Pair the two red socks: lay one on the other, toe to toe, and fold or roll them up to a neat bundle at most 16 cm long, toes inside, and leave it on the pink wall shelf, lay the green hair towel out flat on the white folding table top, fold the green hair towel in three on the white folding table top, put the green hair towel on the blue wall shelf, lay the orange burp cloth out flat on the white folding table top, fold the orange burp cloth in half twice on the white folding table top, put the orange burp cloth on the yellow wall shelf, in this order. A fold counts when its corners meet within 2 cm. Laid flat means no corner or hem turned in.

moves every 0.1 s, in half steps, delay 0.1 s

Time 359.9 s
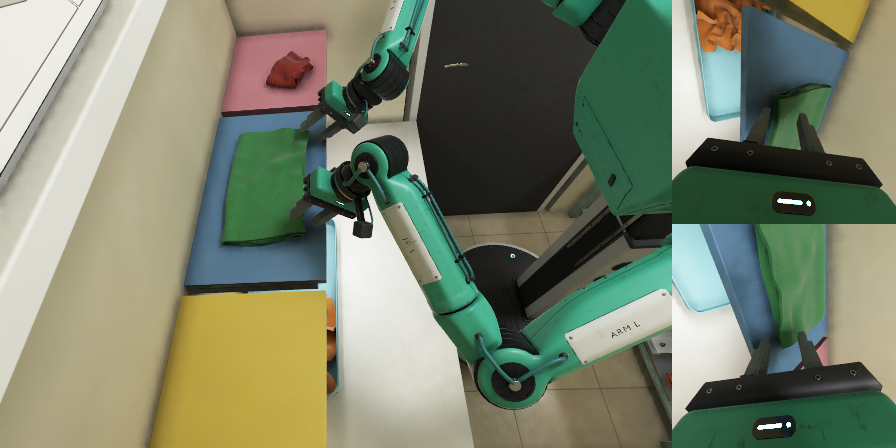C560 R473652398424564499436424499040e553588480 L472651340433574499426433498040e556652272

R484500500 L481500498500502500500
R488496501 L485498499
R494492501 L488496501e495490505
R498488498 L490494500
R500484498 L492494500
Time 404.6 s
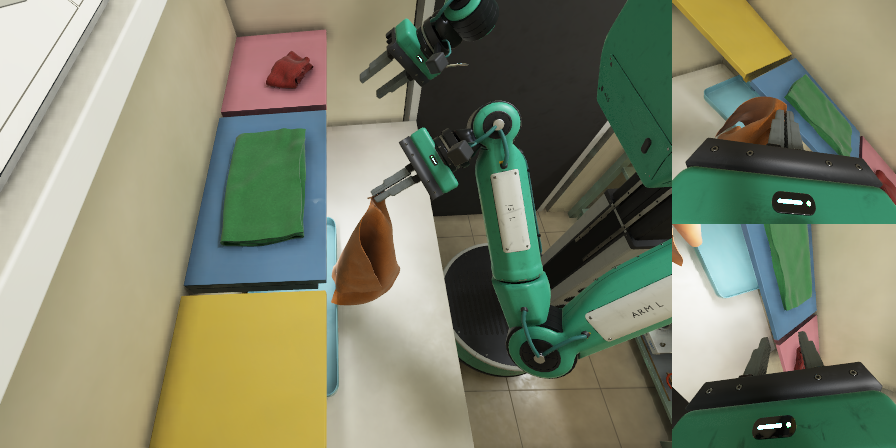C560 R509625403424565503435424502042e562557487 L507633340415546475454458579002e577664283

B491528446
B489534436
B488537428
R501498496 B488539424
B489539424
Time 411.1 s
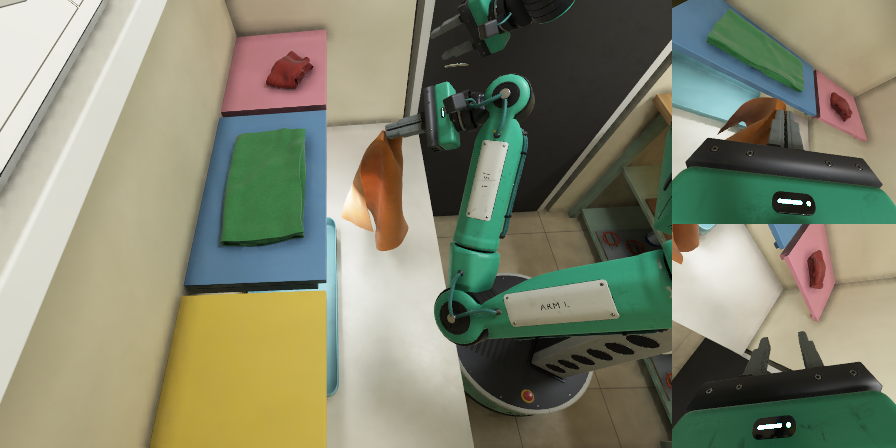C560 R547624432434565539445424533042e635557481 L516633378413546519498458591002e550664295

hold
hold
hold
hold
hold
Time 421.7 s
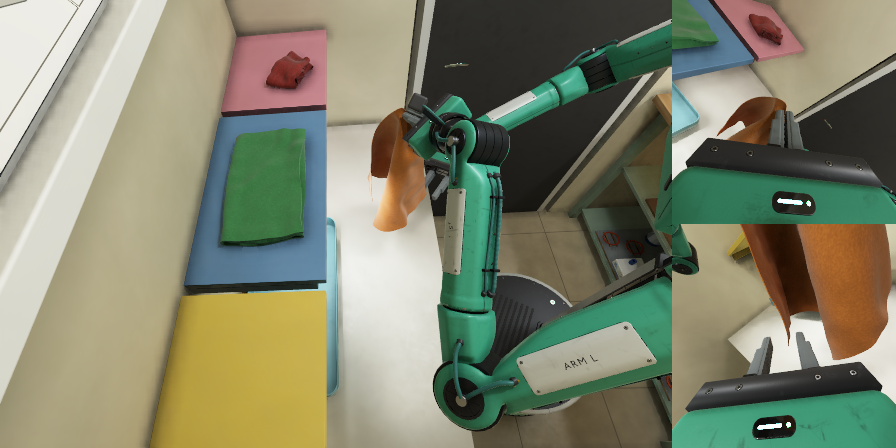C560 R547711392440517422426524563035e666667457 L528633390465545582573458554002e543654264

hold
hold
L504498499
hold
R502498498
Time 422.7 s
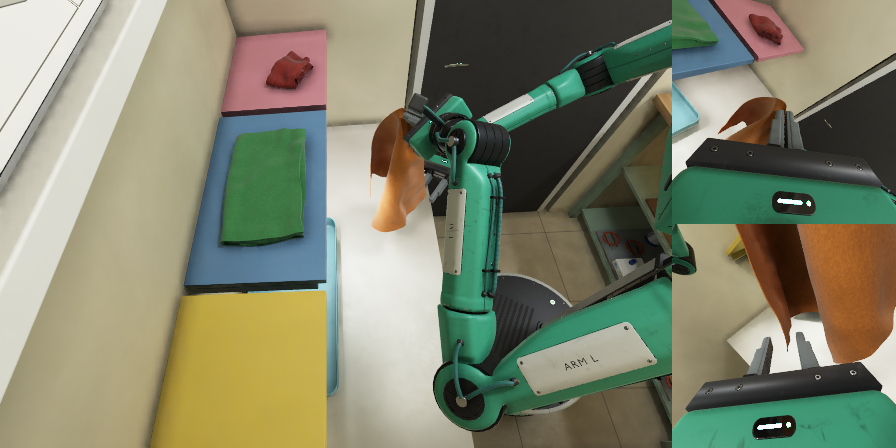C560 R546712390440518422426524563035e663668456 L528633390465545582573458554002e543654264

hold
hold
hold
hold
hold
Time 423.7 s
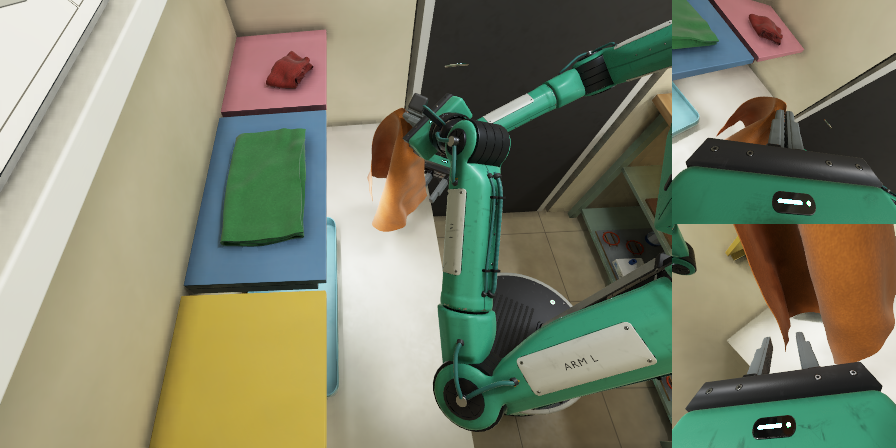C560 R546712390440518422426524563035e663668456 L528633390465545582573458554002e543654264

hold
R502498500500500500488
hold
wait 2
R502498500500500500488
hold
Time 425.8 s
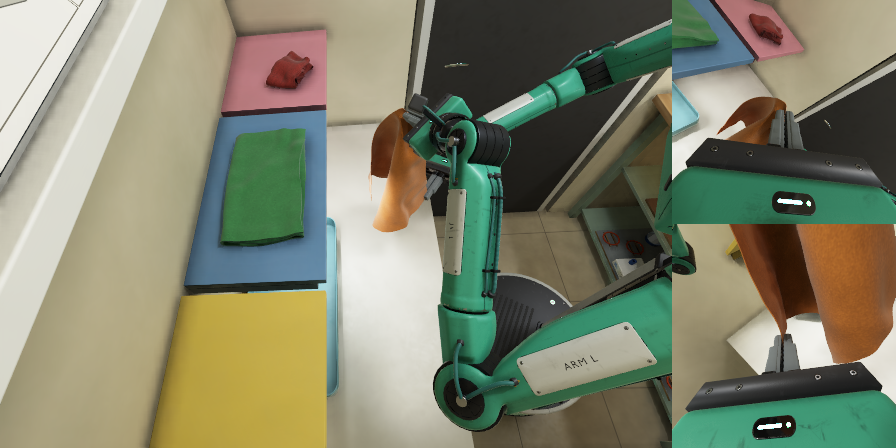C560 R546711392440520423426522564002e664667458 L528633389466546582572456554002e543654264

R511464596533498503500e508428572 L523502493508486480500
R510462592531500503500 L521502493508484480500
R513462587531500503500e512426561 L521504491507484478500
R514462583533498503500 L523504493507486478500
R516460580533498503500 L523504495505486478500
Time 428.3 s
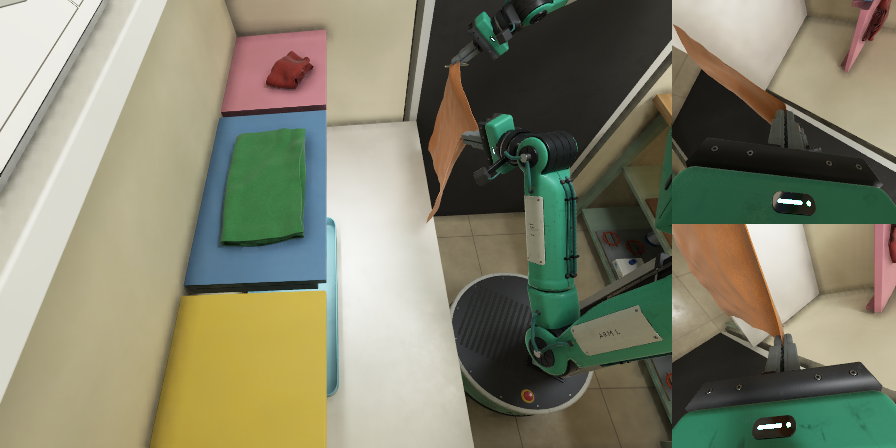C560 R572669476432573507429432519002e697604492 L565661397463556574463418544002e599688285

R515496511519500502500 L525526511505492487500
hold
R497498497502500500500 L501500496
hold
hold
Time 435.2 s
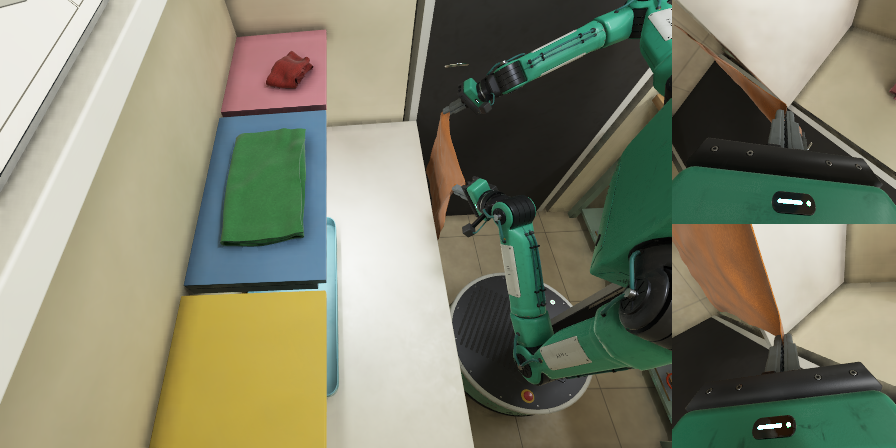C560 R575718479432571517429430509002e699653492 L571716400464558573452421538002e608739286

hold
R489504498499502496500 L485508499495494495500
R476512501498504490500 L470518503490488490500
R466518505499506488500 L462522506487486489500
R466520505499506488500 L462522506487486487500
R468518505499504488500 L464520504487484487500e488498546
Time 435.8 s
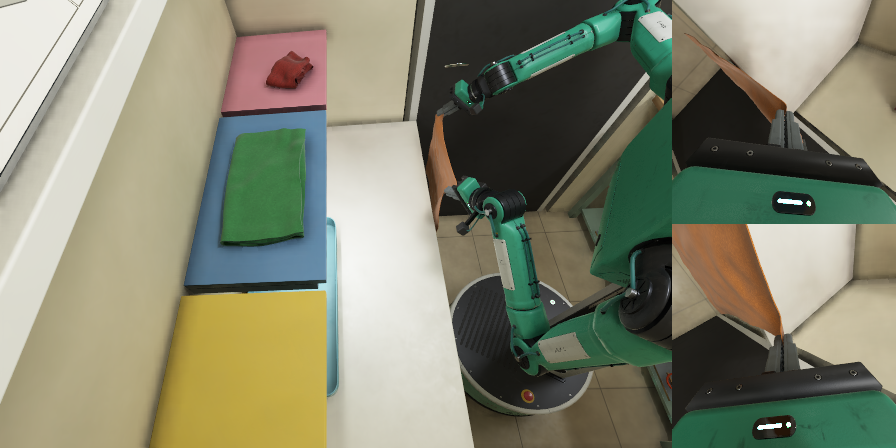C560 R570721480437575518425434511002e693655493 L565720401463565566444427540002e608738291

R470516505497504486500 L468520503487484489500
R470516505497506486500 L466522503485484489500
R468518505497506488500 L466522505485486487500
R468518505499506488500 L464522506487486487500
R468516505499506488500 L464522506487484489500
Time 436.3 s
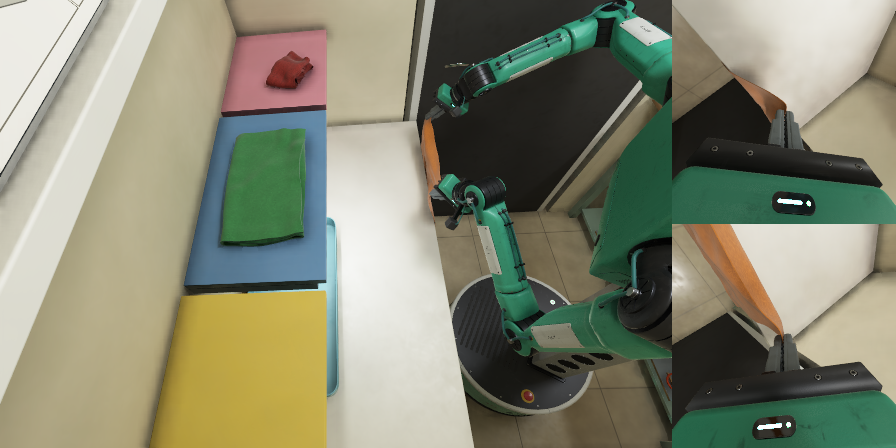C560 R562727482446582519419444517002e680659493 L556726403463577552431440540002e605737302

R470516505497506486500 L464520504487484489500
R471516507497506486500 L466520503487486489500
R471516507497506488500 L464520504487486489500e474488539
R468516505499504488500 L464520506487486487500
R468518505499504488500 L464520504487484487500e458482532
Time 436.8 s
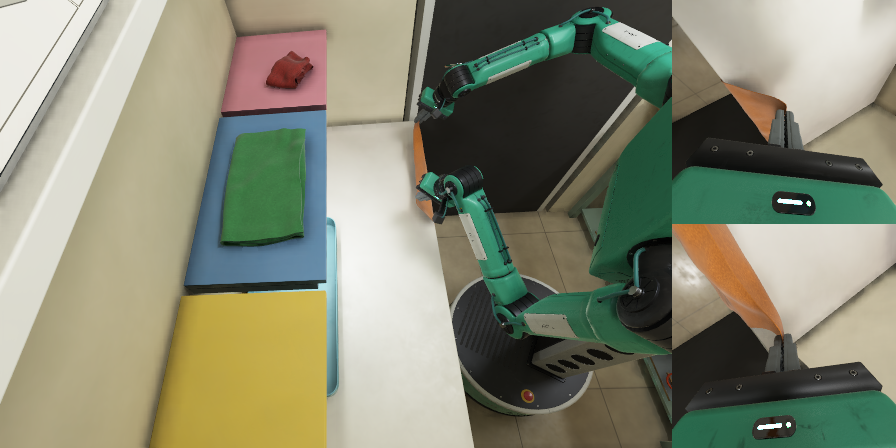C560 R553731484457588519414454522002e667662492 L546732405466586538420452536002e601735313

R470516503497506488500 L468520505487486489500e449482520
R482508502498504492500 L480512500492492493500
hold
hold
hold
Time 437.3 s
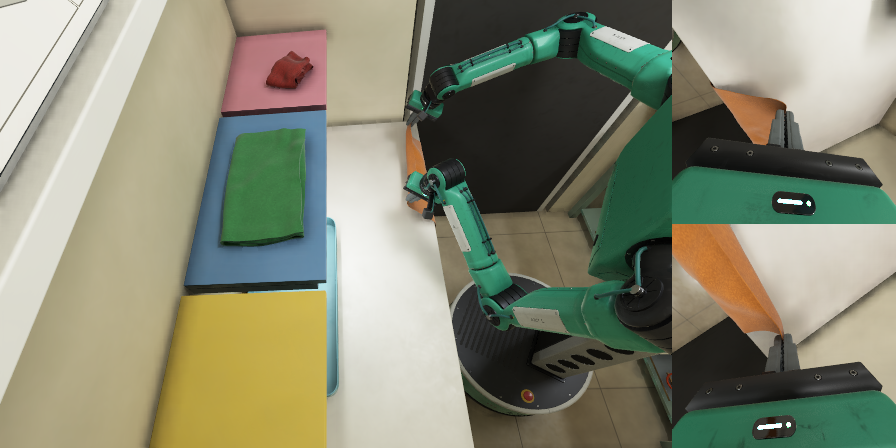C560 R548734486464591519412460525002e658664491 L540736406470591529414461533002e593732317

hold
hold
hold
R501498496
hold
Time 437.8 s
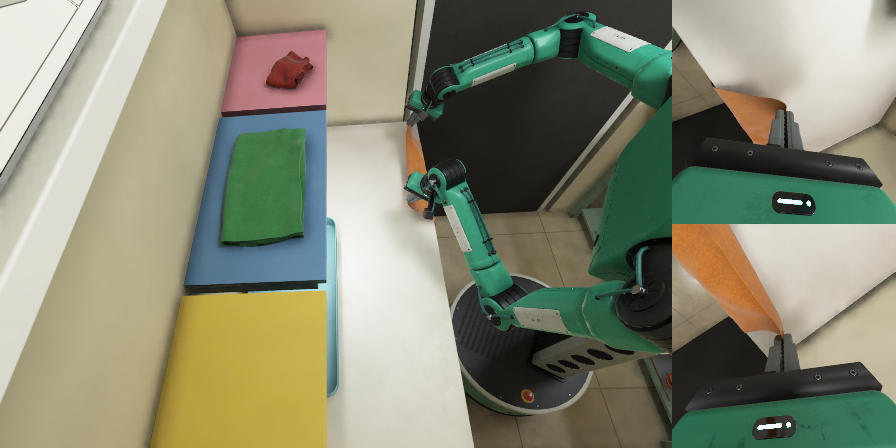C560 R548734486464591519412460525002e658664491 L541736406470591529414461533002e593732317

hold
hold
hold
hold
hold
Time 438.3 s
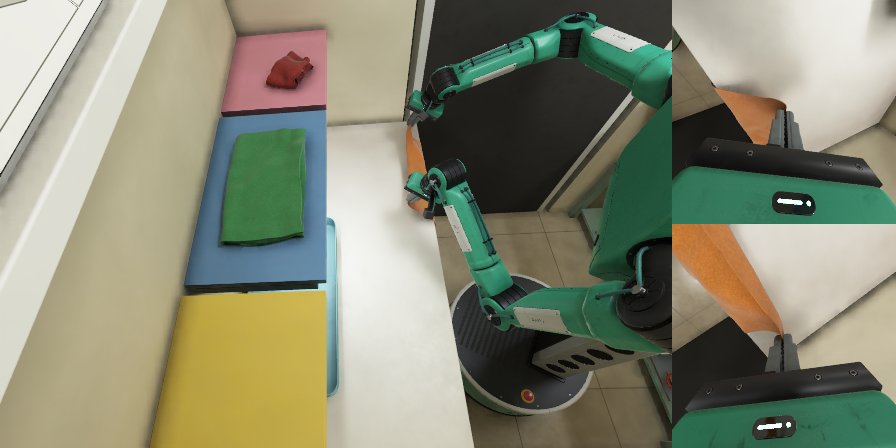C560 R548734485464591519412460525002e658664491 L541736406470591529414460533002e593732317

hold
hold
hold
hold
hold
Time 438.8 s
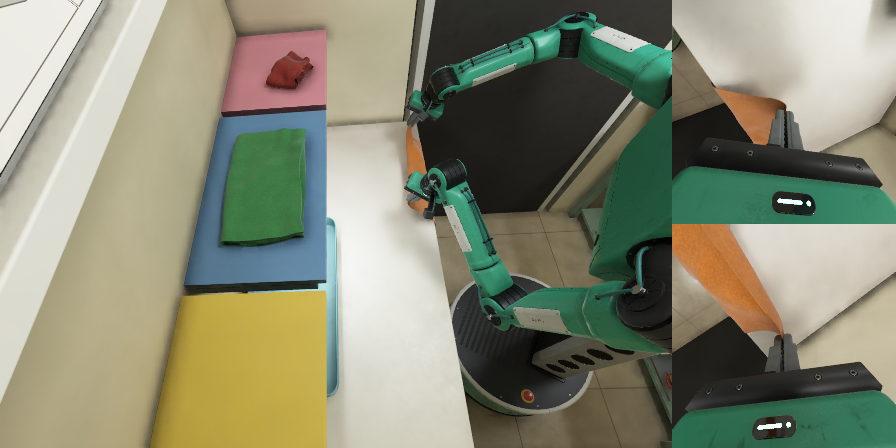C560 R548734485464591519412460525002e658664491 L541736406470591529414460533002e593732317

hold
hold
hold
hold
L500498498e474496492
Le437490473
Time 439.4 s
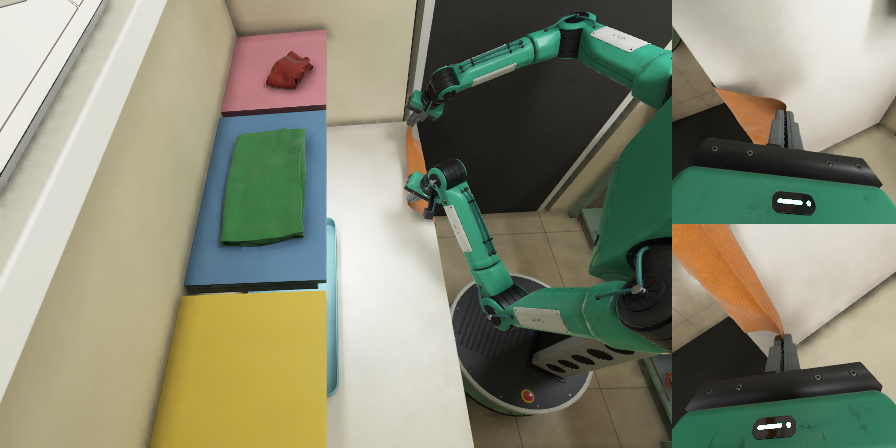C560 R548734485464591519412460525002e658664491 L541736406470591529414460533002e593732317

Le410482463
Le403476462
Le404468466
Le405460468
Le408454471
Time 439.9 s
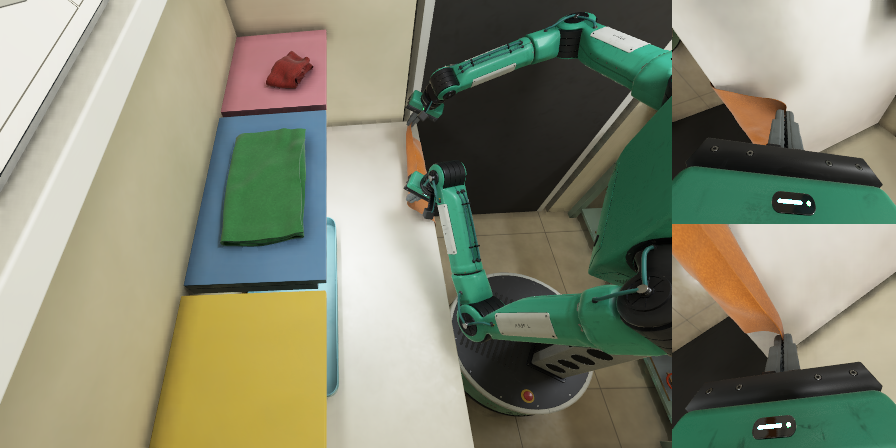C560 R548735485464591520412460525002e658664491 L540736406469590529414460533002e573727308

Le424456480
hold
hold
hold
L502498498
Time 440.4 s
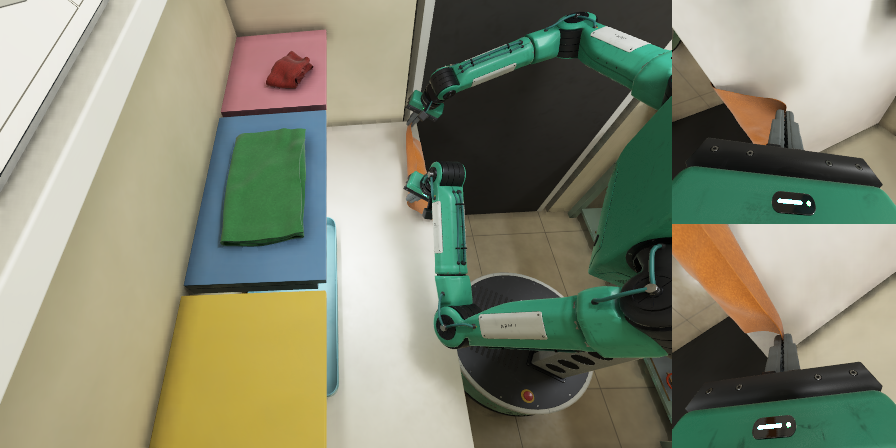C560 R548735485464591519412460525002e658664491 L540736406470591529414461533002e559720303

hold
hold
hold
B503501502
B512503506
B525507513
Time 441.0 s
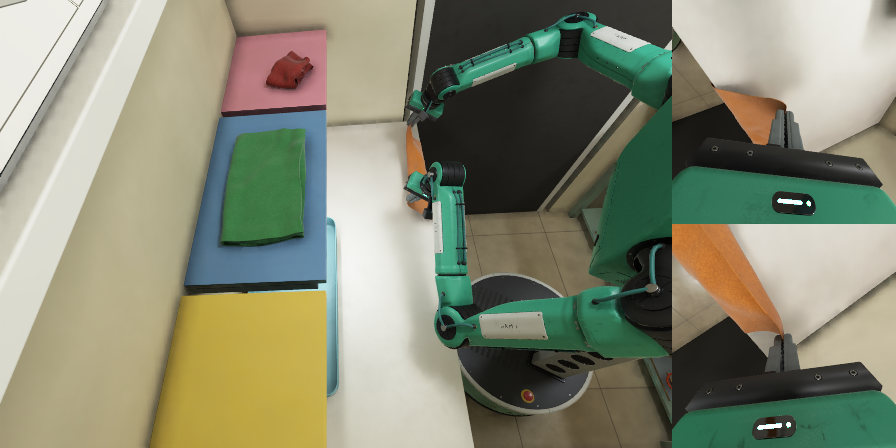C560 R548734485464591519412460524002e657664491 L540736406469591529414460533002e559720303

B536510519
B545513524
B549514527
B549515527
B545513524
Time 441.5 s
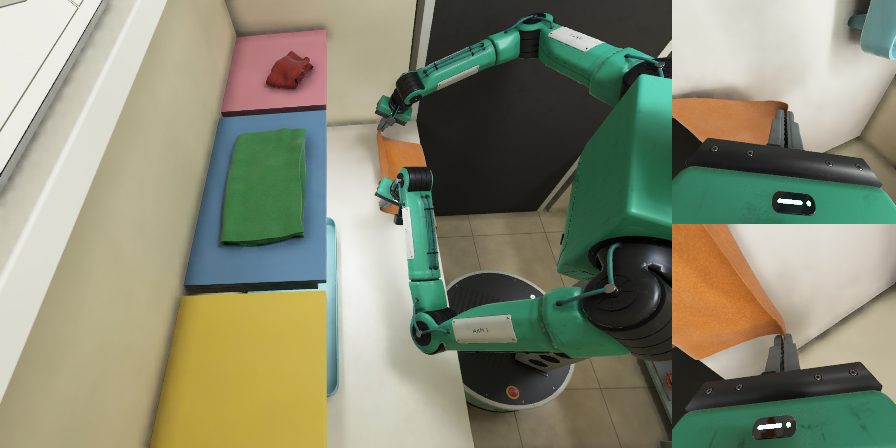C560 R518735481463591517410460518002e627664494 L515736401468591527412461527002e542720300

B537511520
B526507514
B513504507
hold
hold
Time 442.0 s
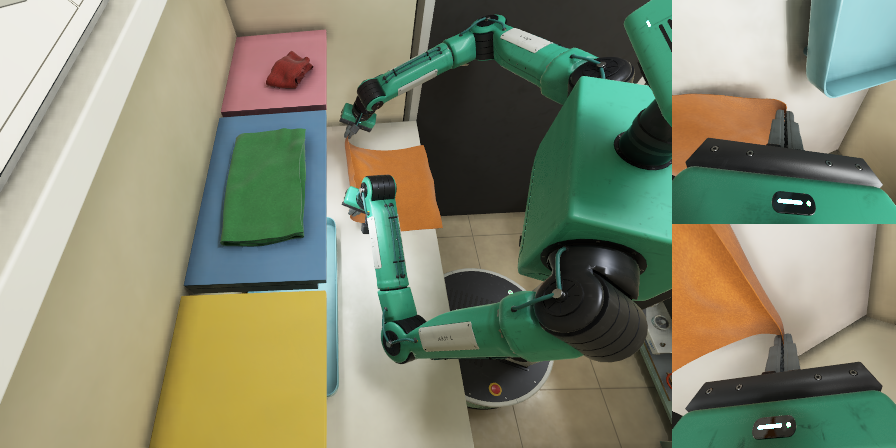C560 R492735475462591515409460513002e601664495 L494736396466591525411461521002e528720296

hold
hold
hold
hold
hold
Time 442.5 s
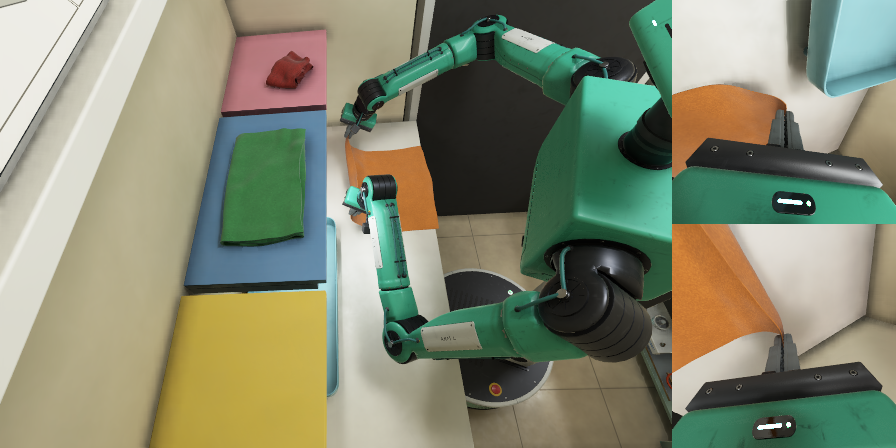C560 R492735475462591514409460513002e600664495 L495736396466591525411461521002e528720296

hold
hold
hold
hold
hold
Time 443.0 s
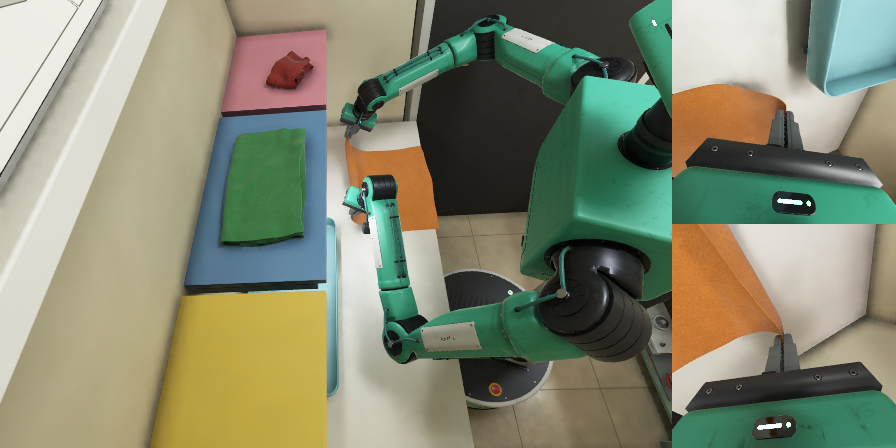C560 R492734475462591514409460513002e600664495 L495736396466591525411460521002e528720296

hold
R492508510501500494500 L486508509497494495500
R480520521502500489500 L470518521492490490500
R473528526503502485500 L461524529489488486500
R473528525503502485500 L463526527489486488500
R476524520503502485500 L464524522489486488500
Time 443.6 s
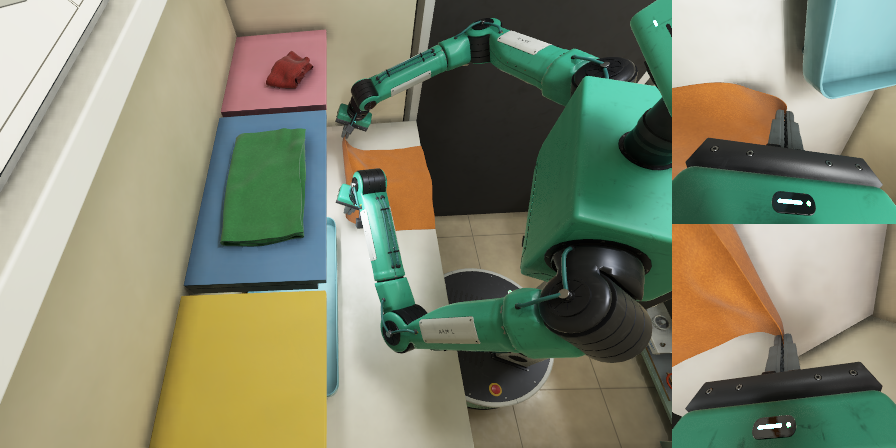C560 R489738479468593515407466513002e595665493 L490739399471594519407467518002e526718303

R477522517503500487500 L463522518489486488500
R477522517503500487500 L465520516489488488500e484470549
R477522515503502487500 L464522514491488488500
R478522513503502487500 L464522512491488488500
R478522511503502487500 L465522510492488490500
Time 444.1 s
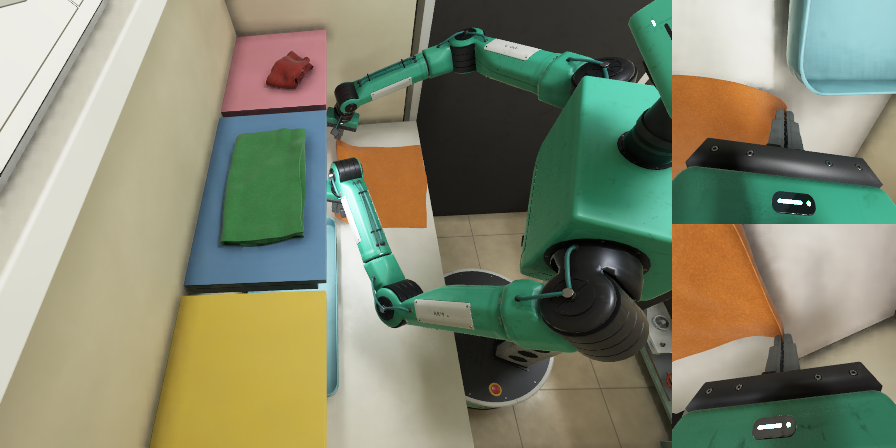C560 R482745485480596518403477513002e583668486 L480746405480598506403480510002e524711316

R477522509502502489500 L465520510492490492500
R479520509502502489500 L465520508492490492500
R479520509502500489500 L464520506492488490500
R477520507503500487500 L466520505492488490500
R477520505503502487500 L466518503492490490500
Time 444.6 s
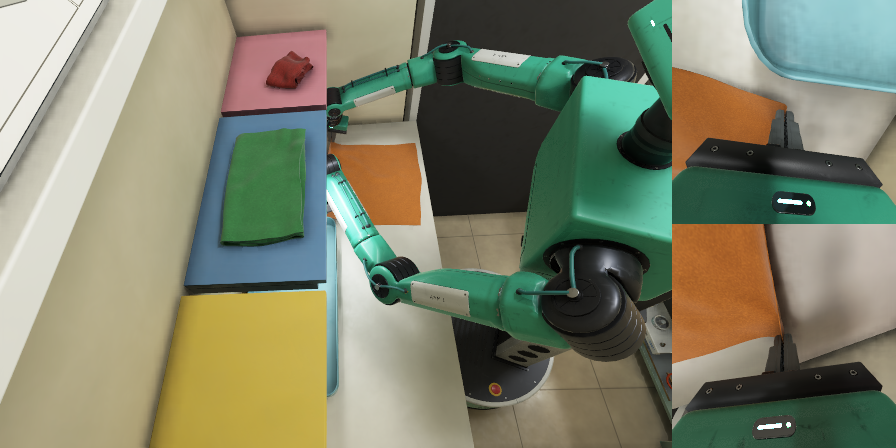C560 R476752488490598519402488514002e571670477 L470752408490599496401490501002e521703328

R480516502504502489500 L467516501492492492500
R490508500 L481508498495494495500
hold
hold
hold
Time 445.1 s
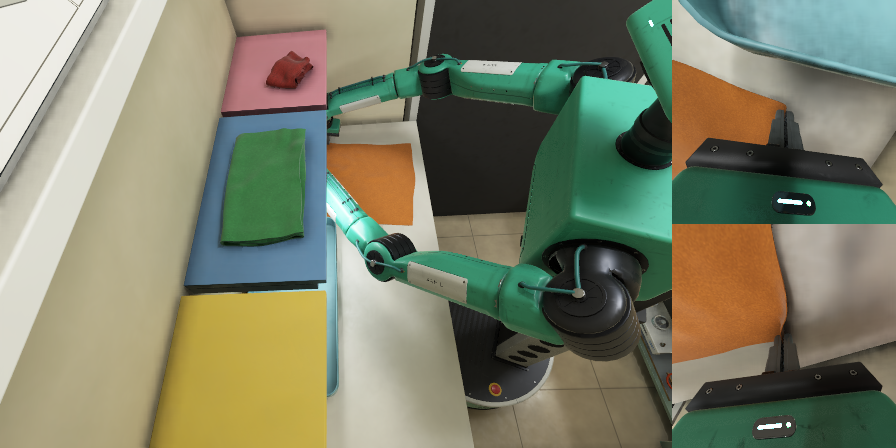C560 R472756489498598521401495515002e562672467 L464756409497599490400496495002e519694337

hold
hold
R501498496 L500498498
R499498496 L499498496
hold
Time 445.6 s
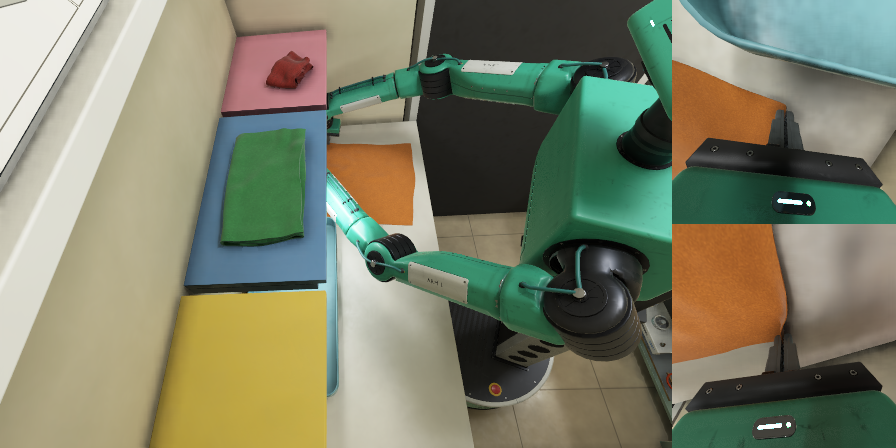C560 R472756489498598521401495515002e562672467 L464756409497599490400496495002e519694337

R501496496 L501498496
hold
hold
R502502498 L500502498
R500504498 L497508497
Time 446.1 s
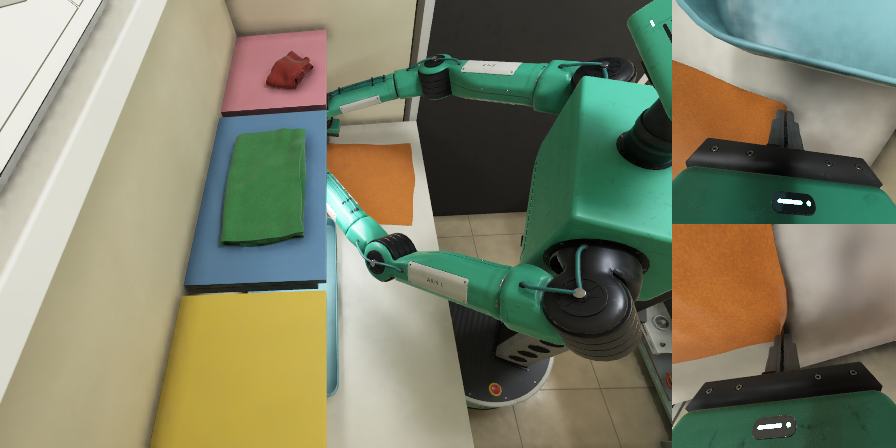C560 R471756489498598521401494515002e561672467 L464756408497599490400496495002e519694337

R497504497 L495510497
R495504497500500500515 L495508497500500500514
R493506497500500500509 L493506497500500500507
R489502498500500500507 L493502497500500500505
R491494498 L491496498
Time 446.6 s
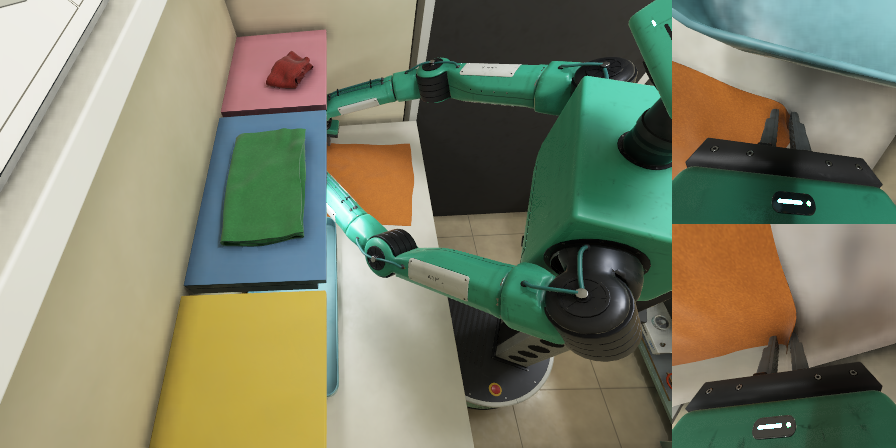C560 R470757489498598520401495515013e559673464 L462759408497599490400496495009e519691339

R491492498500500500521 L493496495502500502509
R491494498 L493496495
R491494496502500500511 L493498495500500500509
R493494495 L493496497
R498492498 L498496498500500500503
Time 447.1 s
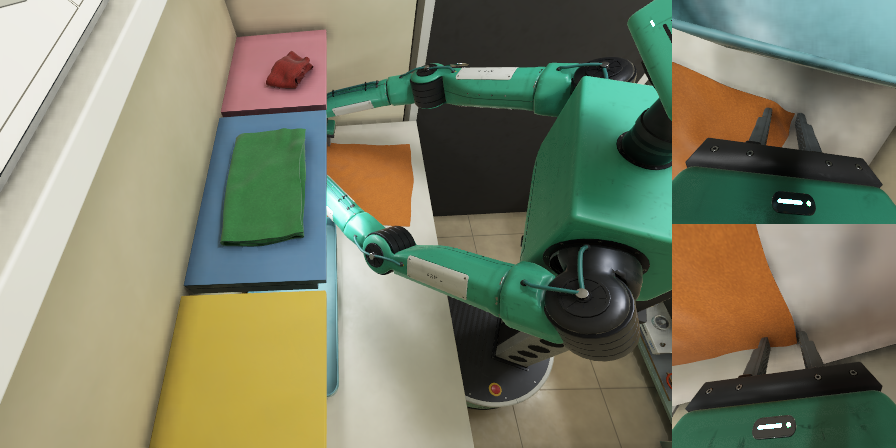C560 R467757489498598520401495515044e555673458 L459758409496599490400496495036e518689341

R503488497 L500492498
R507482496 L503484497
R509476494 L503474497
R510468492 L505466497500500500505
R514464491 L504458499
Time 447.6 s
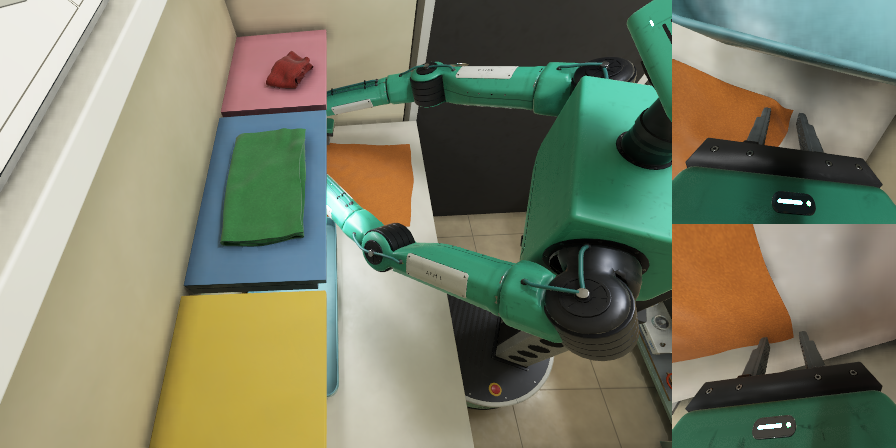C560 R466754489498598521401495515044e555672460 L459756409497599490400496495039e518688341

R517464492 L504458499
R511474493e505486513 L504472501
L504488499e495486505
hold
hold
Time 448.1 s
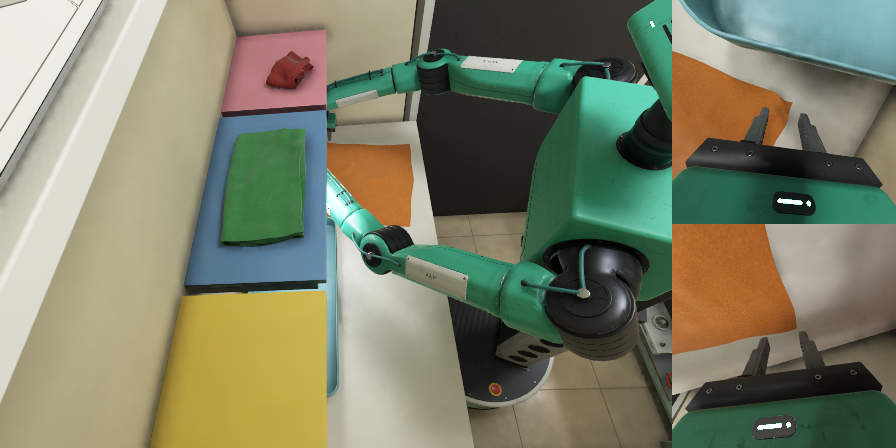C560 R469748488498598521401495515044e559668467 L459749410497599490400496495044e517688339

hold
hold
hold
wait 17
B501501500
B507507500
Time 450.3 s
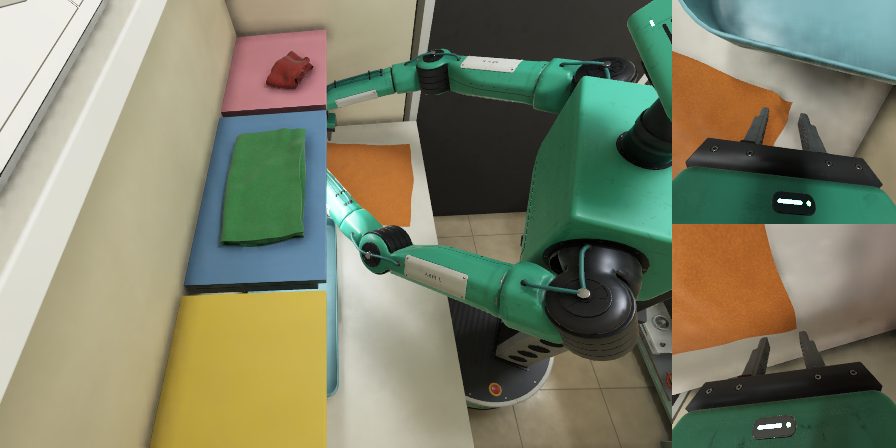C560 R468748488498598521401495515044e559668467 L459749410497599490400496495044e516688339

B517516500
B525524500
B525523500
B516515500
hold
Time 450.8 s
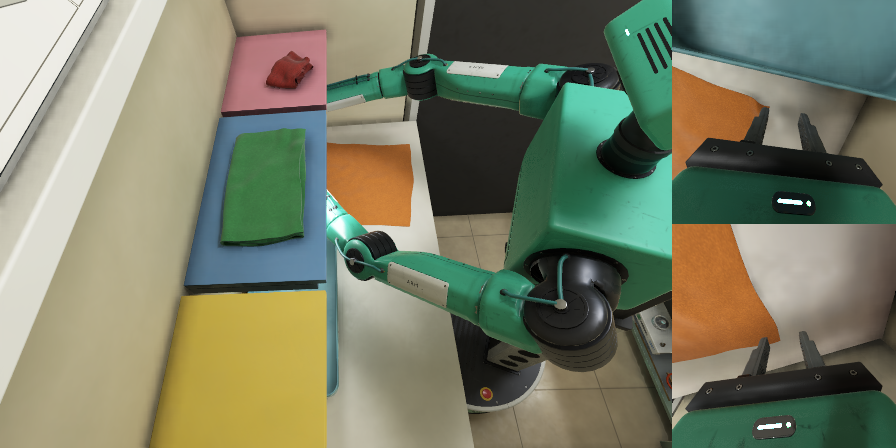C560 R457749483499598521401495515044e548668461 L447749405497599490400496495044e505687335

hold
hold
hold
hold
R497500495500500500500
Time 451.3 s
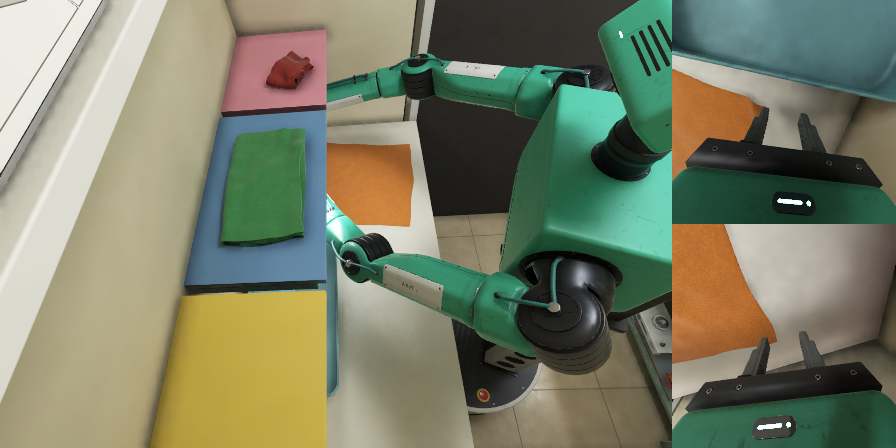C560 R457748483498598521401495515044e547668462 L447748405496599490400496495044e504688334

hold
hold
hold
L501498496
R503498497500502500500 L503500497
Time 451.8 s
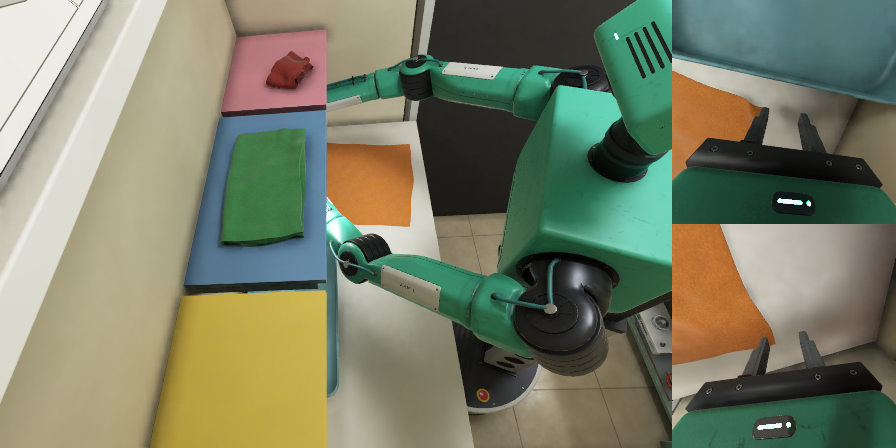C560 R456748483498598521401495515044e547668462 L447749405496599490400496495044e504688334

R511502502494512501500 L513502501504496499500
R520508506488522503500 L524506505508492498503
R525510509486526503500 L528510506508488500500
R524510507486526503500 L528510506508488500495
R522510505486526503500 L528512506508490498500
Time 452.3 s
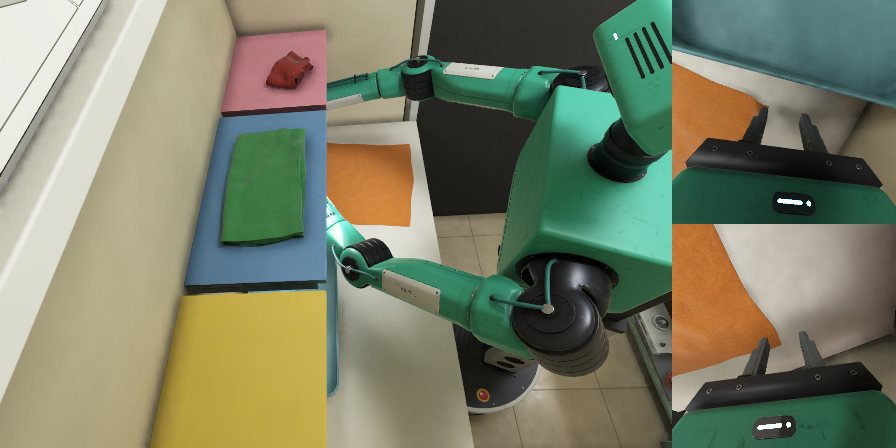C560 R459750484499599514404495528044e549669463 L450750406497600494401497490047e505692332

R522512505486526503500 L526510506510490498500
R522512507486526503500 L526510508510490498500
R523510509486526503500 L528510508508488500500
R524510507484528503500 L528510508508488500500
R522510505486524503500 L526510506508490498503
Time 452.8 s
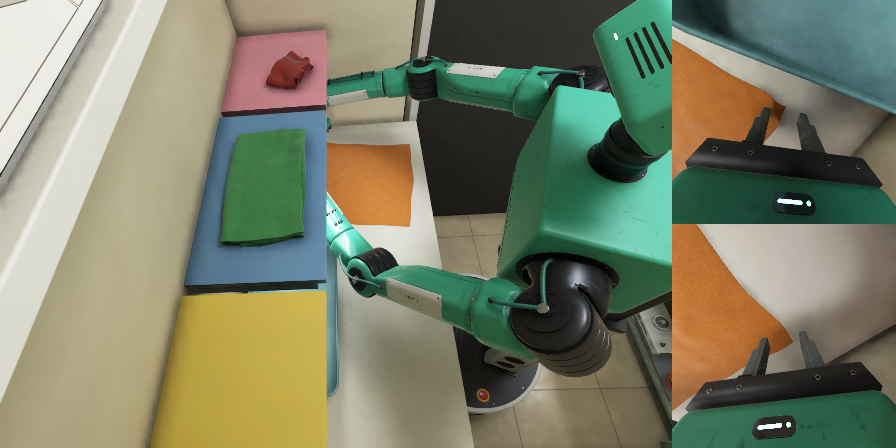C560 R464754487498600502413498550044e553672466 L457754409499600501402499480041e509699329

R513504503492514502500 L515504503
R506498499 L506500499502498500497
hold
hold
hold
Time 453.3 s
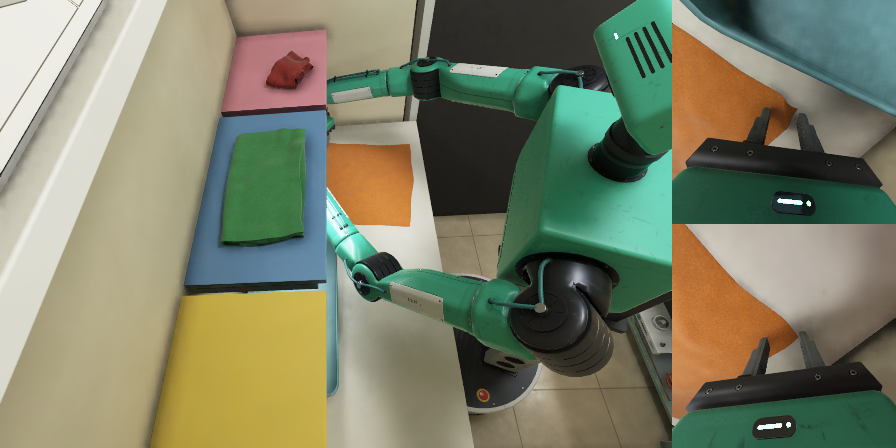C560 R467755488497600496420500560044e556674468 L460755410499600505403500475040e511702328

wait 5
R504504499 L503506495
R504510501 L503514495
R505512503500500498500 L505518493
R504510501 L503512495
R504506499498500498500 L503508495
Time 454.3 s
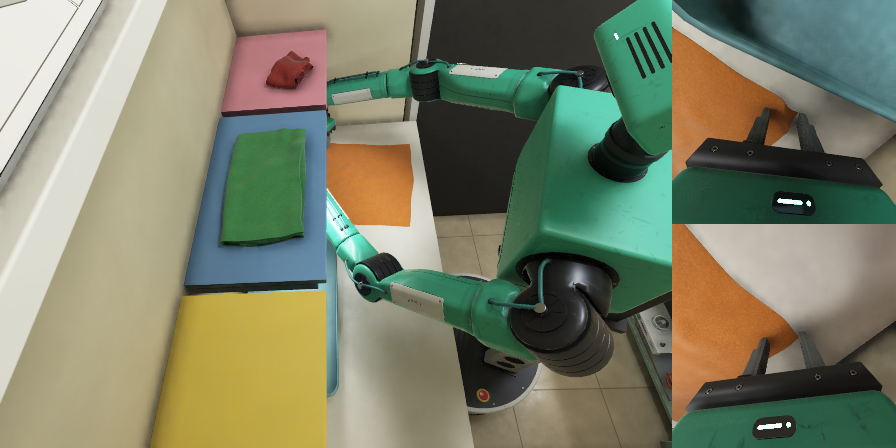C560 R467758489498600496420501560044e555675466 L460758409499600505403500475040e512702328

R504502499 L503504495
hold
hold
hold
R503500495500500500494 L502502498500500500495
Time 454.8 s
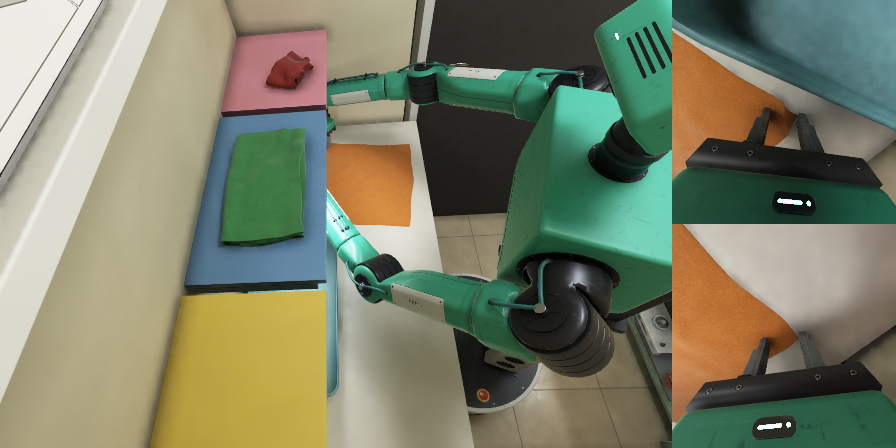C560 R467759489498600494420502560044e553675465 L460759409499600505403500475040e512703328

R505500495500500500490 L503502497500500500490
R507500494 L506504499
R507500494502500500492 L506504499500500500495
R507500494 L508504498
R507500494500500500496 L505502497500500500495
